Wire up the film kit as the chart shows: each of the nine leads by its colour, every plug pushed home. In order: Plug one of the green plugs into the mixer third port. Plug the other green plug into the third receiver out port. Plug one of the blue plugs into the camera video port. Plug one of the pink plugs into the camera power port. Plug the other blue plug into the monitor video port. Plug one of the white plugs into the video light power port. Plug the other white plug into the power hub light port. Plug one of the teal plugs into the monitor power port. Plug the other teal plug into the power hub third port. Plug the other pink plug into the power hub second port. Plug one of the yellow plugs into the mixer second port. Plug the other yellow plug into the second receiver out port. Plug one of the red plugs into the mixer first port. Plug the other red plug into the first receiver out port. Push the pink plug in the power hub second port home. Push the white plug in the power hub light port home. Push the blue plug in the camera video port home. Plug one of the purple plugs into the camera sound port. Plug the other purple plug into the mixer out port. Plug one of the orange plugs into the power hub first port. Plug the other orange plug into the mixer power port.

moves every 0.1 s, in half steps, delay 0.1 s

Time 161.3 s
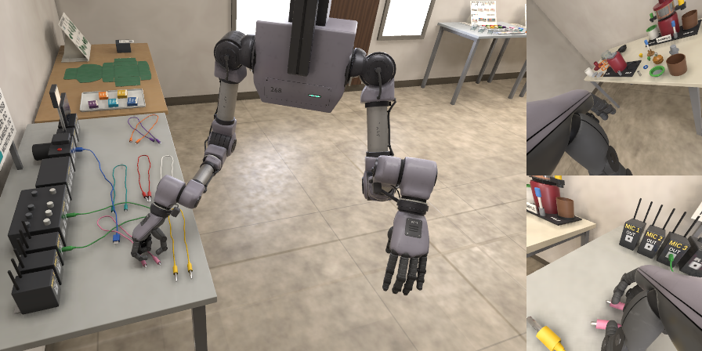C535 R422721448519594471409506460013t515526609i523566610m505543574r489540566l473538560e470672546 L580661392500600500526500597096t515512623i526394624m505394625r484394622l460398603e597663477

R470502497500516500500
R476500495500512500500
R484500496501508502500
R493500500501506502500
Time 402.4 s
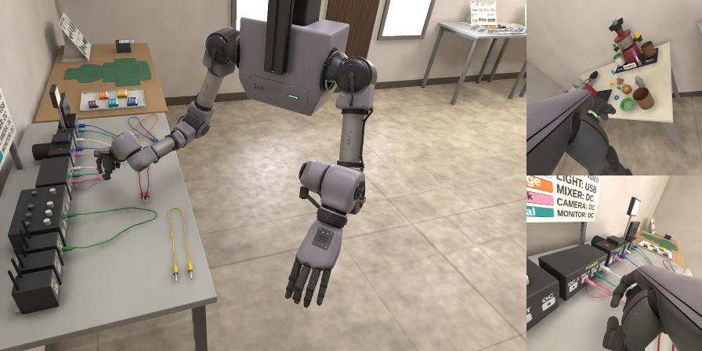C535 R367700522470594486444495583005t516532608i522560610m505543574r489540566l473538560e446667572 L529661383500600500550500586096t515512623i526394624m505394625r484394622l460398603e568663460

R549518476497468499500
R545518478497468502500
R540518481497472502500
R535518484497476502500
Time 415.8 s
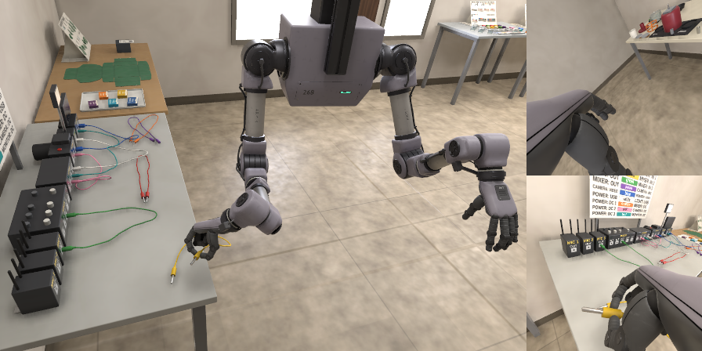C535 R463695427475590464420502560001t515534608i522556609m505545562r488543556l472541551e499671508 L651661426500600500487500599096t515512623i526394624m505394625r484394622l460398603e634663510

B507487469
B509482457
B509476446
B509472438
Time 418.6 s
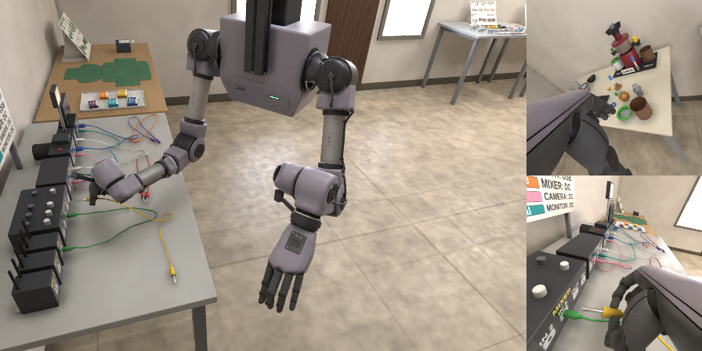C535 R366705489461592492487503599001t515534608i522556609m505545562r488543556l472541551e440667526 L515661380500600500550500586096t515512623i526394624m505394625r484394622l460398603e554664457

R486546471506514494500t504513493i499489493
R486542476t503515492i499487492
R487538482502502499500t504517491i499485491
R488530488500500500500t504518490i499484489
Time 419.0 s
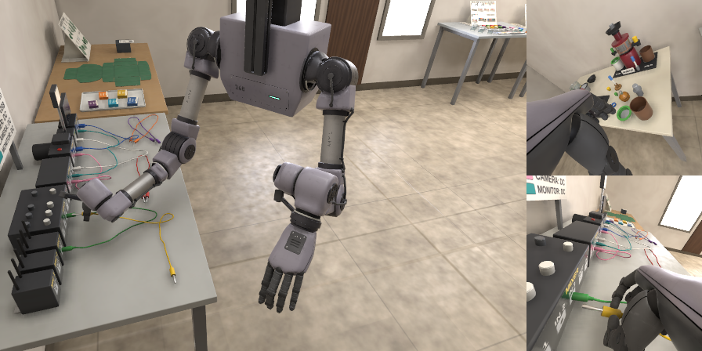C535 R363715483463593499496499600001t516534608i522555609m505545562r488543556l472541551e435662516 L515661380500600500550500586096t515512623i526394624m505394625r484394622l460398603e554664457

R490520492
R494510497498498501500
Rt503514493i499488493
Rt503509496i500492496r500501499l500500499
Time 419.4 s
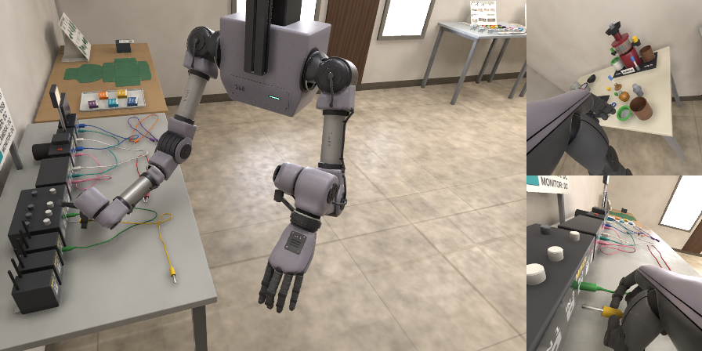C535 R361719482463593499495500600001t516534608i522555609m505545562r488543556l472541551e434661515 L515661380500600500550500586096t515512623i526394624m505394625r484394622l460398603e554663457

Rt503508496i500493496
hold
Rt502508496
hold
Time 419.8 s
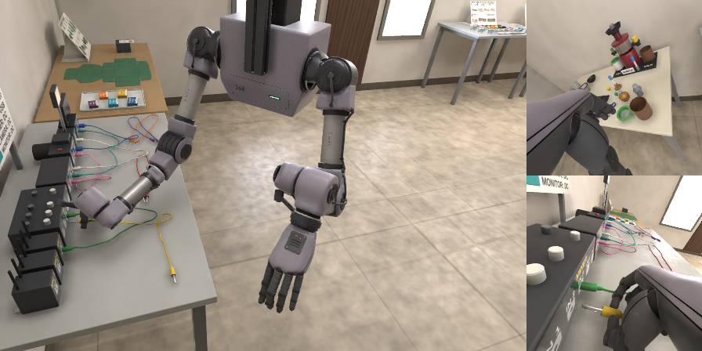C535 R361719482463593498495500600002t516534608i522556610m505545562r488544555l472540550e434661515 L515661380500600500550500586096t515512623i526394624m505394625r484394622l460398603e554663457

R497500499501498497500
R497498499501496495500
R496498498501494495500
R496498498501494495500
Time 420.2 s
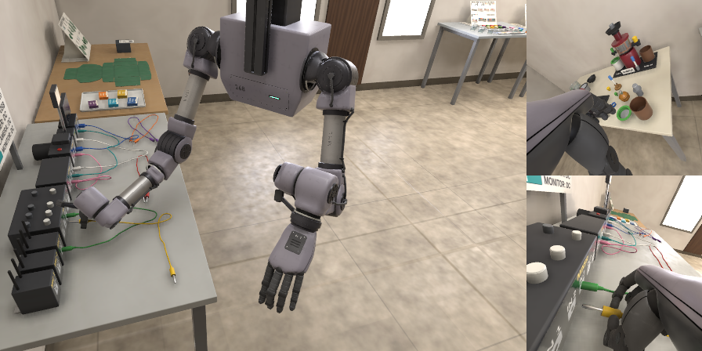C535 R361719482465594498493499600002t516534608i522556610m505545562r488544555l472540550e433661515 L515661380500600500550500586096t515512623i526394624m505394625r484394622l460398603e554663457

R496500498501496495500
R496498498501496495500
R496498498502496496500
R496500498502496496500
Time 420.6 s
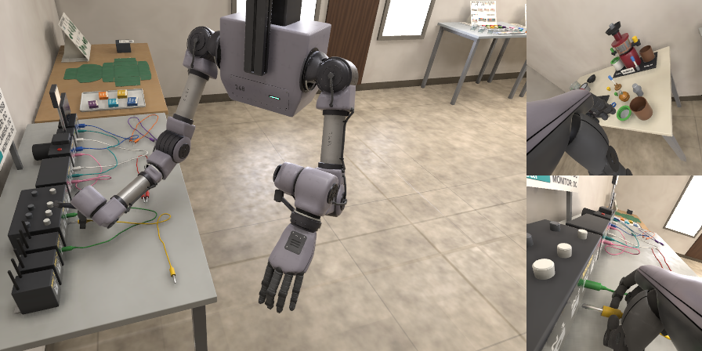C535 R360719481469595498490498599002t516534608i522556610m505545562r488544555l472540550e432660514 L515661380500600500550500586096t515512623i526394624m505394625r484394622l460398603e554663457

hold
hold
hold
hold
R499498498
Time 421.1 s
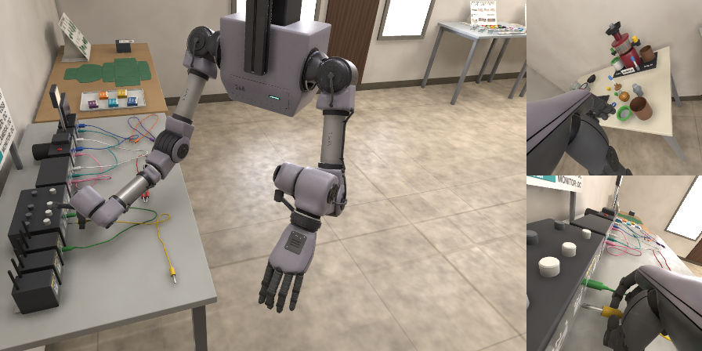C535 R360719481470595499488498599002t516534608i522556610m505545562r488544555l472540550e432659514 L515661380500600500550500586096t515512623i526394624m505394625r484394622l460398603e554663457

hold
R499498498
hold
R497498499
hold
R495498499
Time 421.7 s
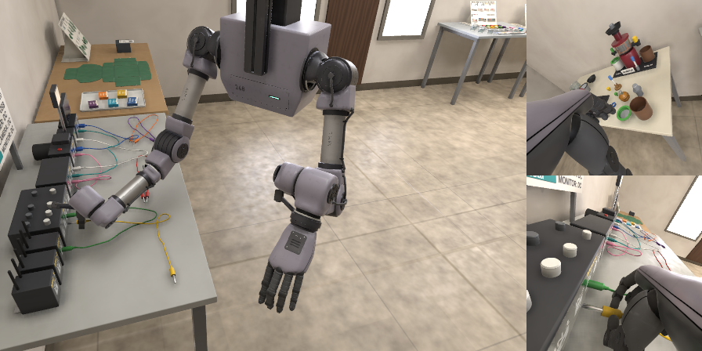C535 R359718481470595499488498599002t516534608i522556610m505545562r488544555l472540550e431659514 L515661380500600500550500586096t515512623i526394624m505394625r484394622l460398603e554663457

R495500499
R495500499
hold
R497498499
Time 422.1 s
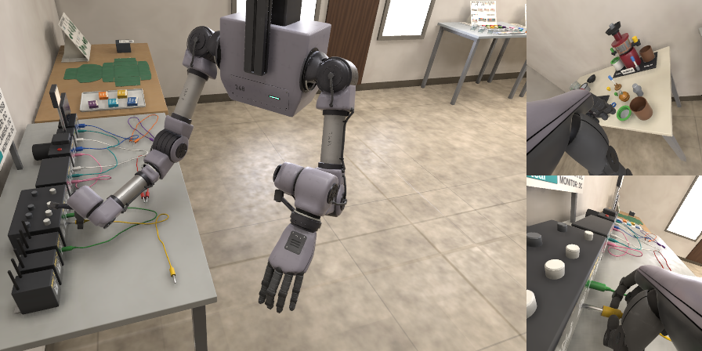C535 R358718480470595499488498599002t516534608i522556610m505545562r488544555l472540550e431659513 L515661380500600500550500586096t515512623i526394624m505394625r484394622l460398603e554663457

R497498499
R495500499
hold
R495500499
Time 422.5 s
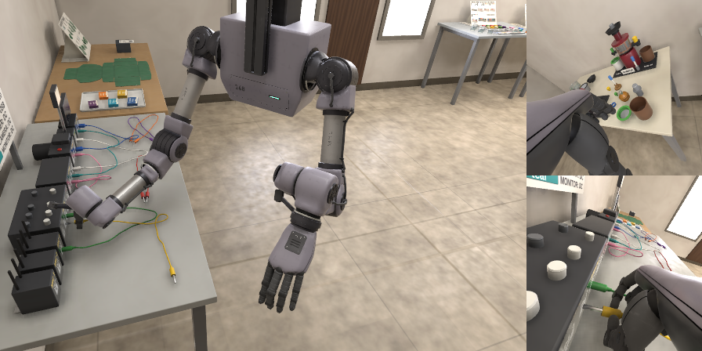C535 R358718480470595499488498599002t516534608i522556610m505545562r488544555l472540550e430658512 L515661380500600500550500586096t515512623i526394624m505394625r484394622l460398603e554663457

R495500499
R493500500
R493500500
R493498500
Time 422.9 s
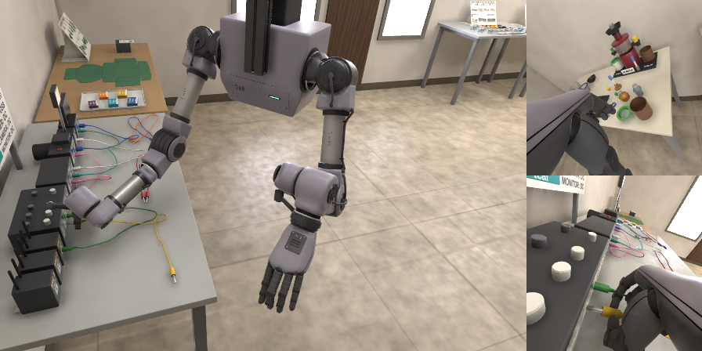C535 R356718480470595499488498599002t516534608i522556609m505545562r488544555l472540550e429657512 L515661380500600500550500586096t515512623i526394624m505394625r484394622l460398603e554663457

R495498499
R492498498t502509496r500499501l500500501
R492498498t502511495i499490494
R497498499t503513494i499488493m500500501
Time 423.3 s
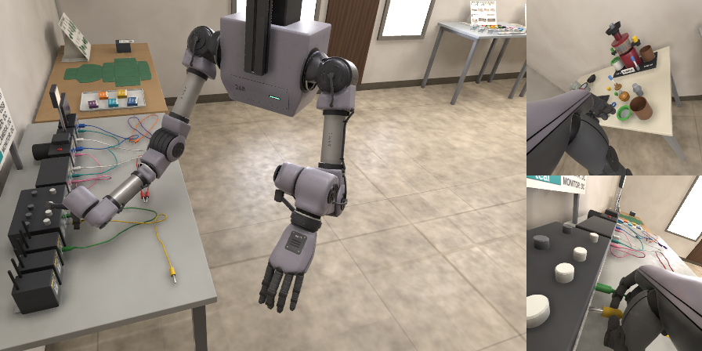C535 R356718480470595499488498599001t515534608i522556609m505545562r488543555l472540550e428657511 L515661380500600500550500586096t515512623i526394624m505394625r484394622l460398603e554663457

R500500500t503514493i499487492
hold
hold
hold
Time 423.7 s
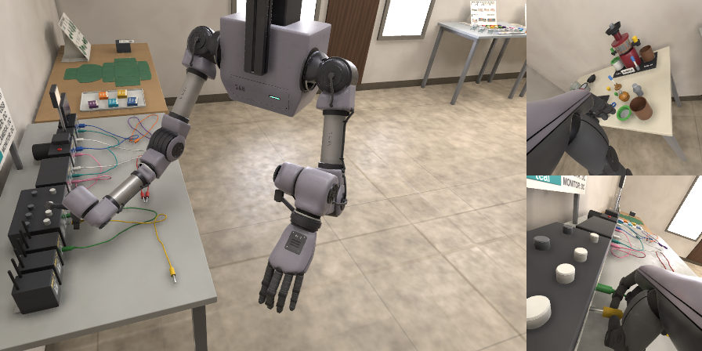C535 R355718480470595499488498599001t515534607i522555609m505545563r488543556l472541551e428657511 L515661380500600500550500586096t515512623i526394624m505394625r484394622l460398603e554663457

hold
R499502498i499488493
R501504497t503509496i500492496m500500499r500501499l500500499
Rt503508497i500493497
Rt502509496i499492495
Rt502511495i499490494
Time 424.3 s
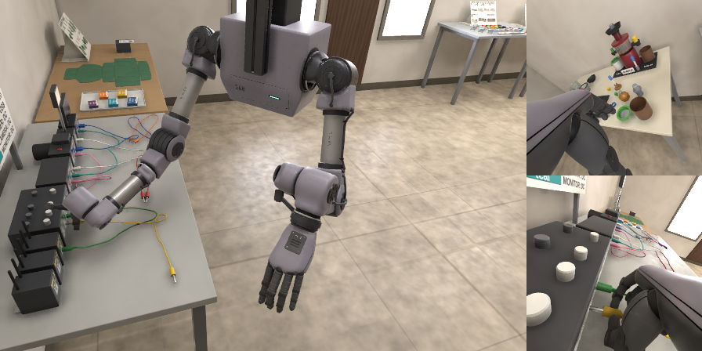C535 R356719480470595499488498599001t516534608i522556610m505545562r488544555l472540550e428657511 L515661380500600500550500586096t515512623i526394624m505394625r484394622l460398603e554663457

Rt502513494i499488493r500499501l500500501
Rt502508497i499493496
Rt502510496i499491495
Rt503512494i499488493
R496500498i499489494
R494502497t502508497i499493496r500501499
R494500497t502509496i499492495
